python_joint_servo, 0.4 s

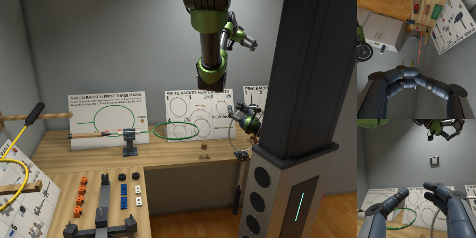R joints -95 -40 95 -122 -71 -147, 293 -115 1112, 96 -3 29, -3 -100 0, 29, tips 0 -24 145, 12 22 146, -12 22 146. L joints -44 30 98 17 -70 -122, 454 -336 1330, -29 -79 -54, 96 -25 -14, 0, tips 0 5 128, 12 -5 130, -12 -4 130. Torso joints 845. Base. Camera -555 660 1561, 79 -45 -42, -49 -87 3
right.servo_j([-1.659, -0.702, 1.654, -2.130, -1.246, -2.558])
right.gripper.move(0.029)
right.move_thumb(0.000, -0.024, 0.145)
right.move_index(0.012, 0.022, 0.146)
right.move_middle(-0.012, 0.022, 0.146)
left.servo_j([-0.776, 0.529, 1.703, 0.292, -1.224, -2.126])
left.gripper.move(0.000)
left.move_thumb(0.000, 0.005, 0.128)
left.move_index(0.012, -0.005, 0.130)
left.move_middle(-0.012, -0.004, 0.130)
torso.move(0.845)
base.move(0.000, 0.000, 0.000)

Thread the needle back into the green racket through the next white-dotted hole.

right.move_thumb(0.000, -0.024, 0.146)
right.move_index(0.012, 0.022, 0.147)
right.move_middle(-0.012, 0.022, 0.147)
left.servo_j([-0.781, 0.541, 1.701, 0.286, -1.233, -2.119])
left.move_thumb(0.000, 0.003, 0.127)
left.move_index(0.012, -0.003, 0.129)
left.move_middle(-0.012, -0.003, 0.129)
